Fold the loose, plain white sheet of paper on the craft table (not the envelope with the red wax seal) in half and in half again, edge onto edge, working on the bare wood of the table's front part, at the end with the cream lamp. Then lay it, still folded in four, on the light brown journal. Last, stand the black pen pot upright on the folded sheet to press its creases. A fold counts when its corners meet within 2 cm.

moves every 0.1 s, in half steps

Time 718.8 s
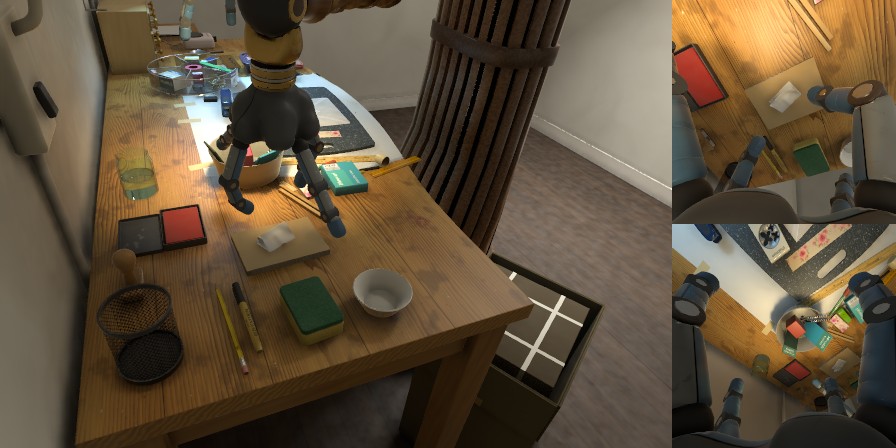C537 R453554483500600500538500407195t500390679i609500679m500609679r391500679e461490587 L480594396497600508570497571087t500554679i646500658m500447679r357500660e541513477

hold
hold
Lm500499500
Lt500508502i495500504m500492502r501500501
Lt500523504i484500512m500474504r513500509
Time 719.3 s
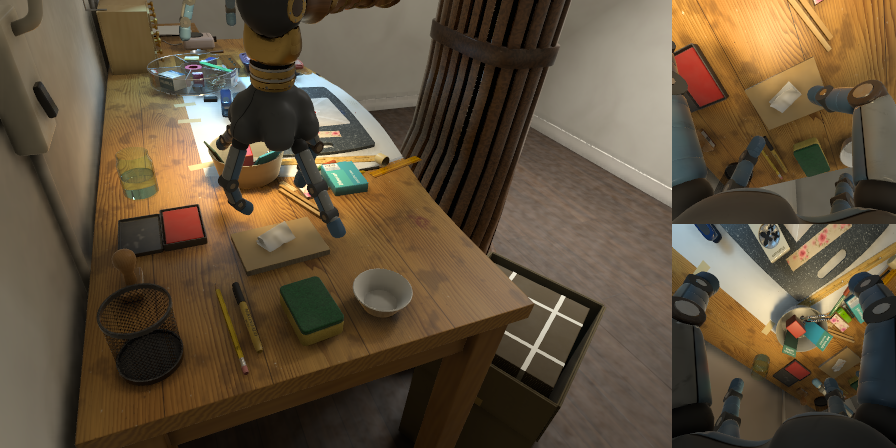C537 R453554483500600500538500407195t500390679i609500679m500609679r391500679e461490587 L480594396497600508570496571090t500555680i645500658m500445679r357500660e540513477

Lt500540503i472500518m500461503r522500515
Lt500546498i470500517m500453498r528500516
Lt500531497i478500511m500466496r523500511
Lt500517496i488500505
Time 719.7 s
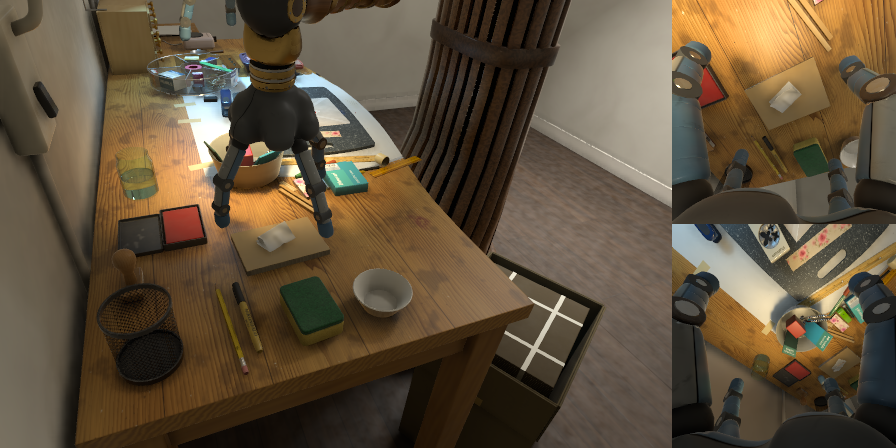C537 R453554483500600500538500407195t500390679i609500679m500609679r391500679e461490587 L480594396497600508570496571187t500604681i614500677m500397681r384500677e540513477

Lt500508498m500493498
hold
Lt500500499i497500500m500501499r503500500
L497496493497496503500t500496500i497500500
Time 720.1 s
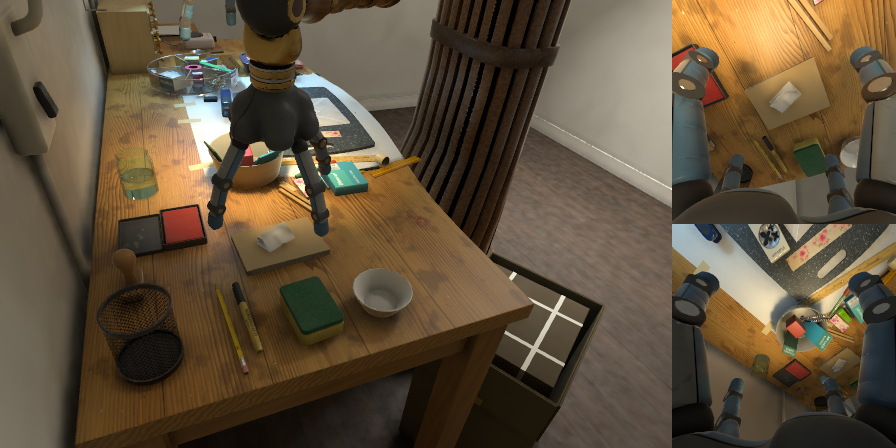C537 R453554483500600500538500407195t500390679i609500679m500609679r391500679e461490587 L480594396497600508570496571195t500611679i609500679m500391679r391500679e540513477

L492496480496490509500t500498500i500500499m500500499r500500499
L489496473493486513500t500497500i499500500m500501500r501500500
L489496473493486513500t500497501i494500502m500506502r506500502
L489496473493486513500t500498500i497500500m500503500r503500500
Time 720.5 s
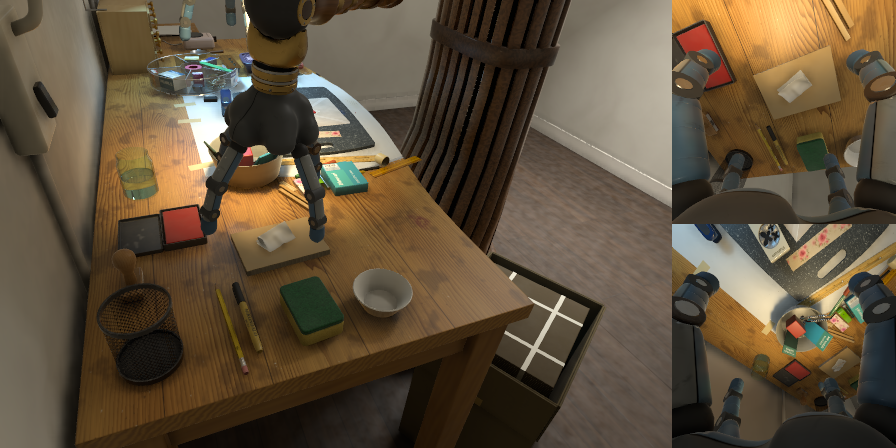C537 R453554483500600500538500407195t500390679i609500679m500609679r391500679e461490587 L477594390488599504563505577193t500606679i607500679m500393679r393500679e540513476

L490494471491486512500t500496500i496500500m500505500r504500500
L490494471491486514500i498500499r502500499
L487496473491486514500t500497500i496500500m500504500r504500500
L487496473491486512500t500497500i496500500m500504500r504500500
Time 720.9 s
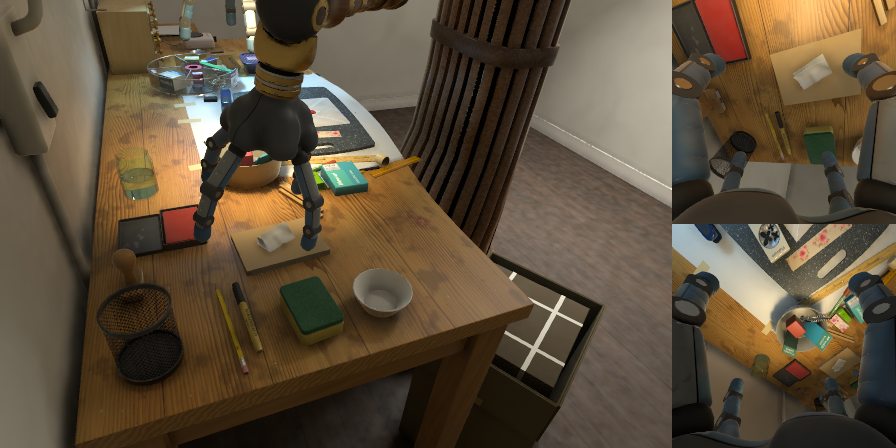C537 R453554483500600500538500407195t500390679i609500679m500609679r391500679e461490587 L474594383479598496553515583184t500602679i602500679m500399679r398500679e541513476

L489496473493486513500t500497500i496500500m500504500r504500500e490496500
L489496473493486513500t500497500i496500500m500504500r504500500
L487496475491486512500t500497500i496500500m500504500r504500500
L489494473491486512500t500497500i496500500m500504500r504500500
